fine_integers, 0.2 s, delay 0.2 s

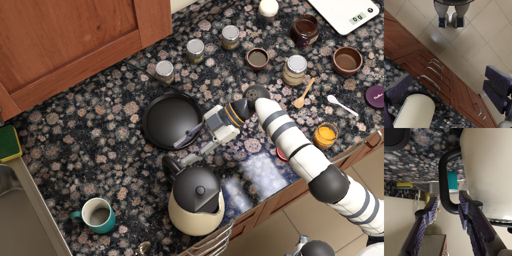R 601 -275 172, 65 59 -48, -66 75 3, 40. L 280 -28 204, 0 0 -100, 0 100 0, 120. Camera 473 174 1434, 9 -38 -92, -97 -23 0
60068,-27459,17192,-7148,19750,4727,3975,28005,-2796,20396,-16,31410,-22,12000

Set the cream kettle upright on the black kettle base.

60739,-28059,17655,-6993,17422,6424,4554,27990,-2800,20413,-15,31410,-10,12000
